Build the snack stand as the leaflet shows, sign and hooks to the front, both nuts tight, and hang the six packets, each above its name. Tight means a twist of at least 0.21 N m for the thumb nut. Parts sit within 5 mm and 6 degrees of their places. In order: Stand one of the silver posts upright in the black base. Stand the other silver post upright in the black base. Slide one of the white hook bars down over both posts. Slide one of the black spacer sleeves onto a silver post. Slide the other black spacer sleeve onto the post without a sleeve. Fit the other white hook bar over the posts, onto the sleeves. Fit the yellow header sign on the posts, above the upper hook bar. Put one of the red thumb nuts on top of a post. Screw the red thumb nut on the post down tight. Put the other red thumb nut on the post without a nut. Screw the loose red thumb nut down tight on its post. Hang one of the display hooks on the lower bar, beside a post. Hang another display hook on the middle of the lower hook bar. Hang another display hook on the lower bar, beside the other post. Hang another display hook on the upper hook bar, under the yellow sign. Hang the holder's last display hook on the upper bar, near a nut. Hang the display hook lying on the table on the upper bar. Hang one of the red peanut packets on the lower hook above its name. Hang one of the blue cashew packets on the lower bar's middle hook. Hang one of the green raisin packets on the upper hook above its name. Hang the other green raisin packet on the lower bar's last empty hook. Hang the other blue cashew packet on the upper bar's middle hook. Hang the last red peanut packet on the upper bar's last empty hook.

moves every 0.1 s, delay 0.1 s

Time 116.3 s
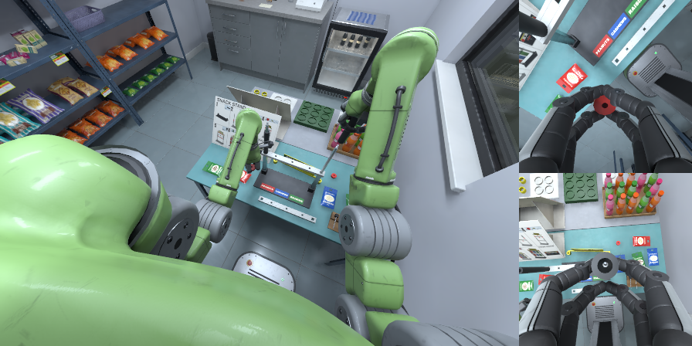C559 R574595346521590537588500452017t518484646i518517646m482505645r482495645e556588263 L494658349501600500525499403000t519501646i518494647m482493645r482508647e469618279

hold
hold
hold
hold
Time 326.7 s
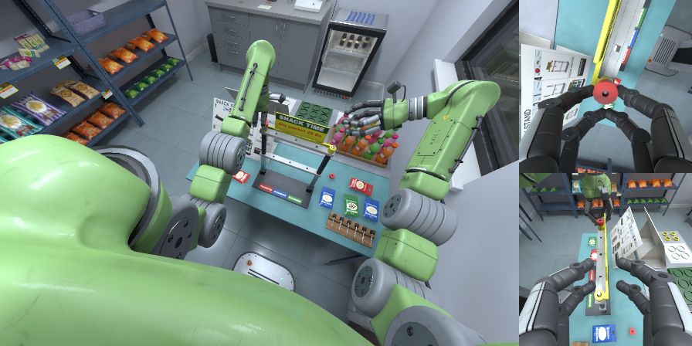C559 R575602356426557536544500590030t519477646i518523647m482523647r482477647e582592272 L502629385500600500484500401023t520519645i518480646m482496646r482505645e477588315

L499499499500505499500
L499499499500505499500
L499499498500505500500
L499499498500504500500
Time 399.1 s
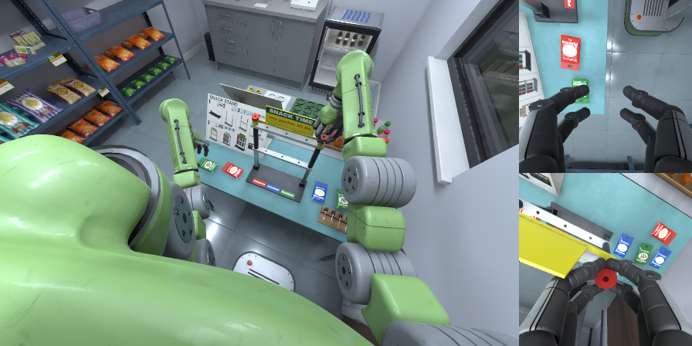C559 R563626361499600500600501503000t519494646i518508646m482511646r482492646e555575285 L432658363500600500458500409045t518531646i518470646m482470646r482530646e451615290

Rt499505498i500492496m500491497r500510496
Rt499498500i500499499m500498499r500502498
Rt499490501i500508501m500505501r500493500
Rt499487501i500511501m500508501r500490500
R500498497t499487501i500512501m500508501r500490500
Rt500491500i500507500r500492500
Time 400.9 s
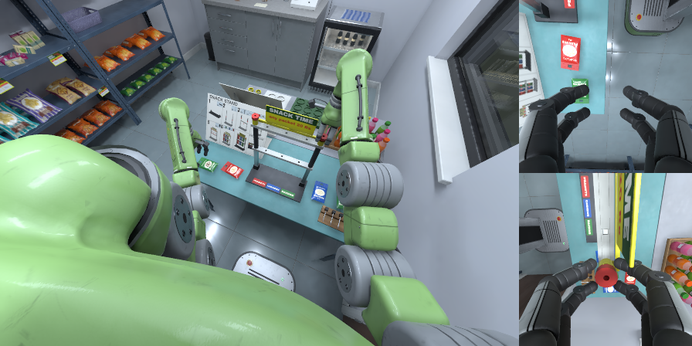C559 R563625361500600499536501593022t518481647i518519647m482519647r482480646e555581286 L432657364500600500458500409045t518531646i518470646m482470646r482530646e451614291

hold
R500499498500500500500
hold
Rt500505500i500495500m500494500r500504500
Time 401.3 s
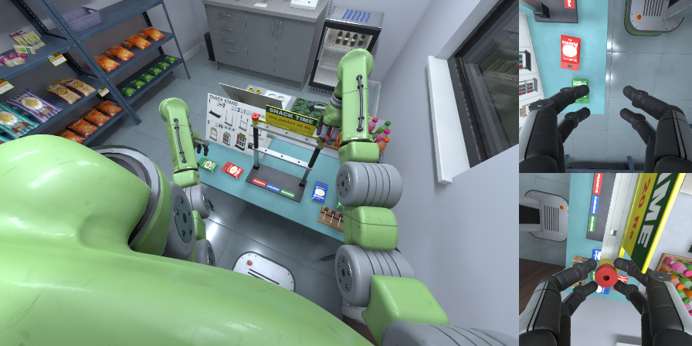C559 R563625361499600499522501598022t518481647i518519647m482519647r482480646e555582287 L432657364500600500458500409045t518531646i518470646m482470646r482530646e451614291

hold
Rt500505500i500495500m500494500r500504500
Rt500505500i500495500m500494500r500505500
Rt500505500i500495500m500494500
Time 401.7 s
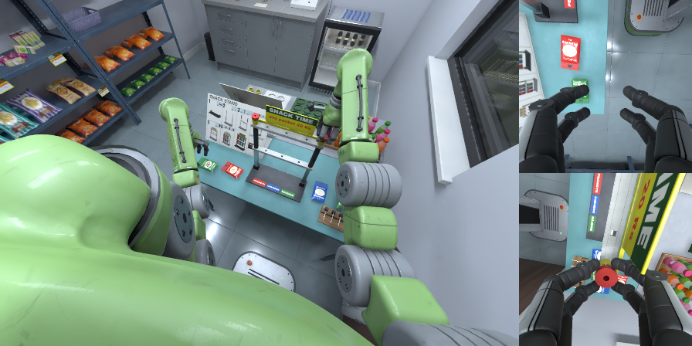C559 R563625361499600499522501598013t518486647i518515647m482514647r482484646e555582287 L432657364500600500458500409045t518531646i518470646m482470646r482530646e451614291

R501499498t500505500i500497500m500494500r500505500
Rt500502499i500496498m500496498r500503499
Rt500505497i500490495m500491495r500509496
R501500498500507500500t500509495i500484493m500485492r500514493
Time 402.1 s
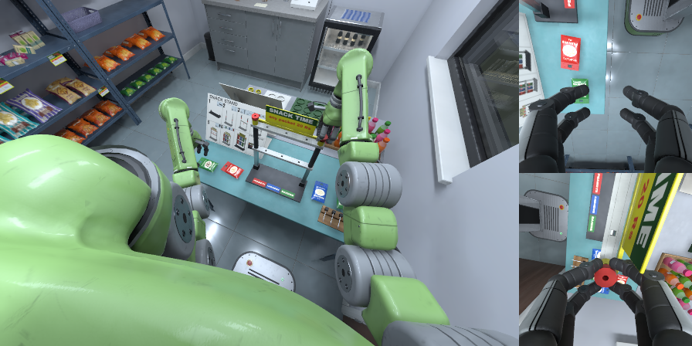C559 R563625361499600499522501598008t518489647i518513647m482511647r482487647e555582287 L432657364500600500458500409045t518531646i518470646m482470646r482530646e451614291

R501499499500518500500t500510495e501500502 Le500499501
R501498499500526500500r500513494
R500498498501530500500m500488494
R500498498501530500500r500511496
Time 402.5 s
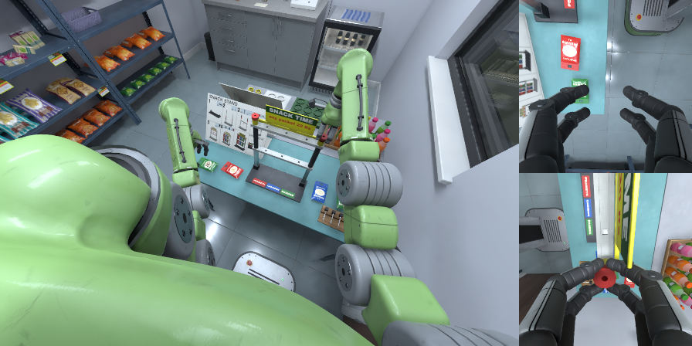C559 R563625361499600499548501588002t519491645i518509645m482507645r482490645e555581287 L432657363500600500458500409045t518531646i518470646m482470646r482530646e451613290

R500498498500530500500e500496501 Le500499502
R501498498500530500500e500498502
R501498498500530500500e500498501
R501498498500530500500e500499501
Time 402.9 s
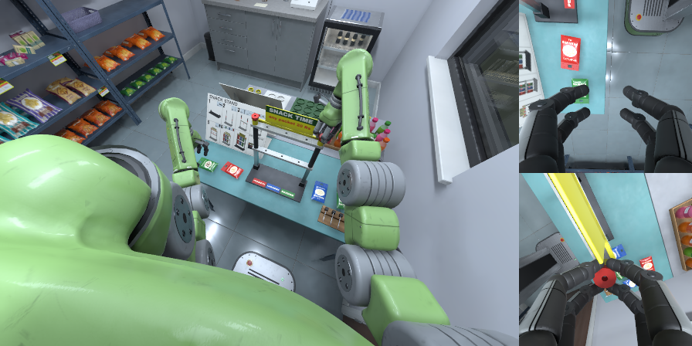C559 R563625361499600500581501559002t519491645i518509645m482507645r482491645e555580286 L432657363500600500458500409045t518531646i518470646m482470646r482530646e451613290

R501498498500530500500e500500502
R500498498500530500500e500499501
R500498498500530499500e500499502
R500498498500523499500e500499502
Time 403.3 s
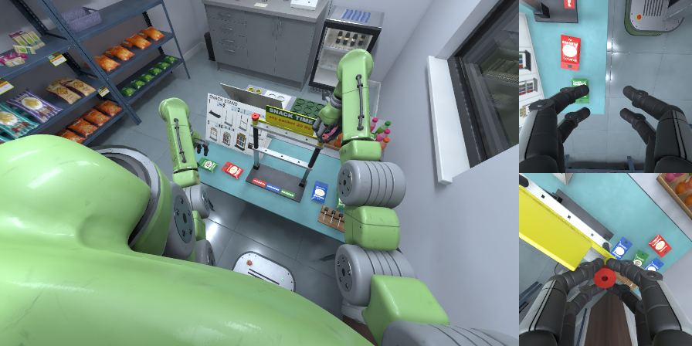C559 R563626361499600500598501519002t519491645i518509645m482507645r482491645e555580286 L432658363500600500458500409045t518531646i518470646m482470646r482530646e451613290

R500498498500511500500
hold
hold
hold
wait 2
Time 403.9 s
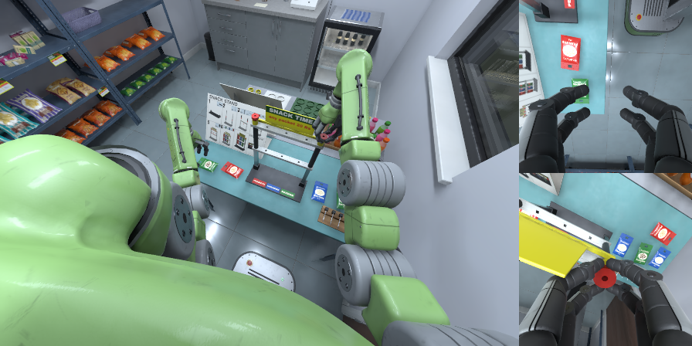C559 R563625361499600500600501504002t519491645i518509645m482507645r482491645e555580286 L432658363500600500458500409045t518531646i518470646m482470646r482530646e451613290

R500497498
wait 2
Rt499508497m500488495
Rt499504498i500493497m500494497r500506497
Rt499496500i500503500m500504500r500497500
R500498497t499490501i500509501m500511501r500491501
Rt499490501i500510501m500512501r500490501
Rt500491501i500509501m500511501r500491502
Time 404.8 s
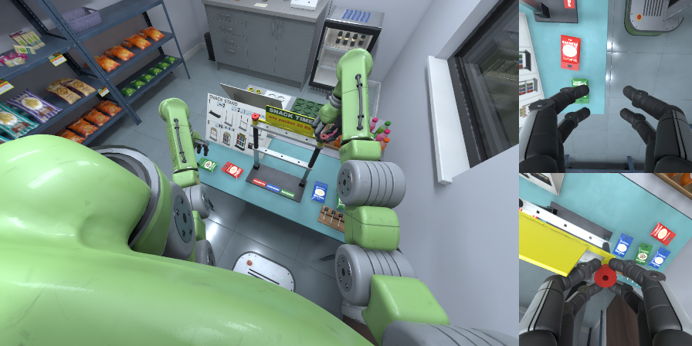C559 R563625361499600500600501504013t518485646i518514646m482514646r482486646e555580286 L432658363500600500458500409045t518531646i518470646m482470646r482530646e451613290

Rt500497500i500505500m500505500
Rt500501500i500501500m500501500r500499500
R501500499500498500500t500502500i500499500m500499500r500501500
R501500498500482500500t500501500
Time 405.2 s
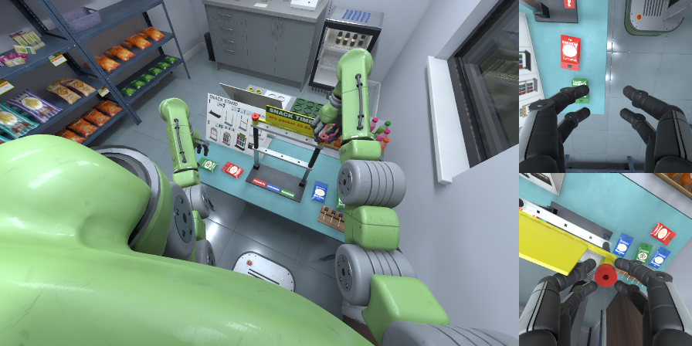C559 R563625361499600500600501504024t518481646i518520647m482520646r482480647e555579286 L432658364500600500458500409045t518531646i518470646m482470646r482530646e451613290

R500499498501465500500m500499500r500501500
R500499497501457500500
R500499498500456500500
R501500498500455500500
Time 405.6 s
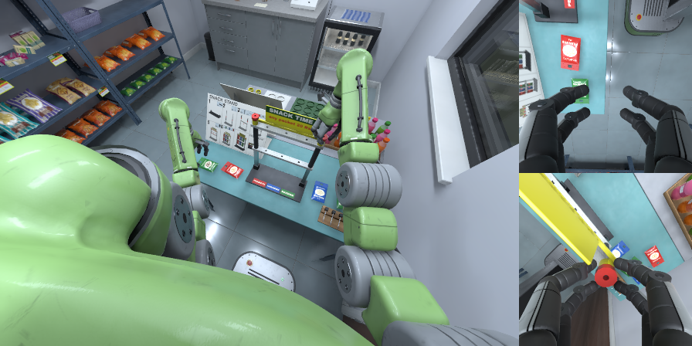C559 R563625361500600500586500551022t518481646i518519647m482520646r482481647e555582286 L432658364500600500458500409045t518531646i518470646m482470646r482530646e451613290

R500500499500455500500e501502503
R501500498500456500500e501499502
R501499498500459500500e501498502
R501499498500474500500
